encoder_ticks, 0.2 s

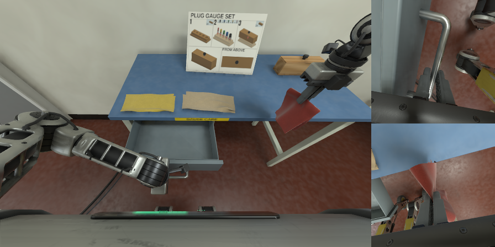R joints 99 73 -98 95 -87 90 24, 430 -410 1017, 0 0 -100, -4 -100 0, 4. L joints 58 29 -116 125 33 -79 20, 230 82 776, 16 -1 -99, -99 1 -16, 12. Torso joints 456. Base. Head 0 54. Camera 113 0 1319, 58 0 -81, 0 -100 0
3171,2877,936,3132,1055,3076,2326,4,2712,2379,728,3475,2424,1144,2280,12,456,0,0,2048,2047,2667

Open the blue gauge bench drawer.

3170,2877,935,3133,1054,3074,2327,5,2716,2372,714,3477,2433,1146,2287,0,457,0,0,2048,2045,2666
